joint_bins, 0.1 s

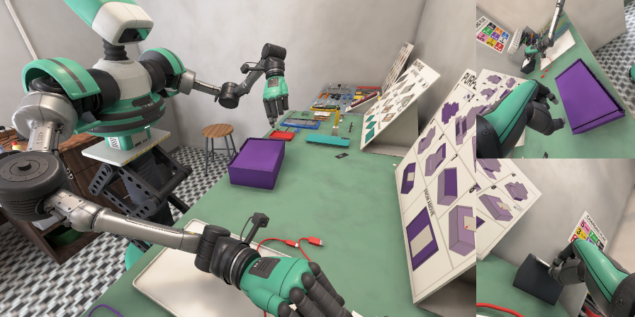R joints 71 49 -84 65 -46 -47 130, 754 -421 80, 83 -30 -47, 44 -16 88, 0, tips 16 39 125, 18 52 126, 6 44 73, -10 40 65, -21 39 59. L joints 65 28 -33 91 76 -93 -43, 547 95 151, 14 2 -99, -10 99 0, 18, tips 15 -24 124, 16 -69 126, 6 -43 74, -10 -40 66, -22 -39 60. Torso joints 229. Base. Camera 696 -570 395, -35 80 -49, 93 36 -8

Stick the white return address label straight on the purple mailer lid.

128 128 128 128 128 128 128 0 128 128 128 128 127 127 128 128 127 128 128 127 128 128 127 128 128 128 128 128 128 128 47 128 128 128 128 128 128 128 128 128 128 128 128 128 128 128 128 128 128 128
